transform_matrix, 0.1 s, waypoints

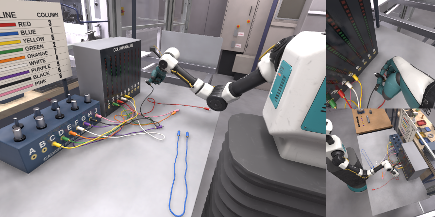R 589 -404 123, 45 40 -80, 23 -92 -32, 2, tips 19 34 106, 19 57 108, 6 45 63, -10 43 56, -22 42 51. Base. Camera 244 512 515, 22 -85 -48, -95 -30 8
matrix: 0.861 0.235 0.451 0.589 0.043 -0.917 0.396 -0.404 0.507 -0.321 -0.800 0.123; gripper: 0.002; thumb: 0.019 0.034 0.106; index: 0.019 0.057 0.108; middle: 0.006 0.045 0.063; ring: -0.010 0.043 0.056; little: -0.022 0.042 0.051
base: 0.000 0.000 0.000

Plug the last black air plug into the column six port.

matrix: 0.861 0.135 0.491 0.606 -0.035 -0.946 0.323 -0.398 0.508 -0.295 -0.809 0.105; gripper: 0.000; thumb: 0.019 0.044 0.102; index: 0.020 0.046 0.101; middle: 0.006 0.044 0.063; ring: -0.010 0.041 0.057; little: -0.021 0.042 0.050
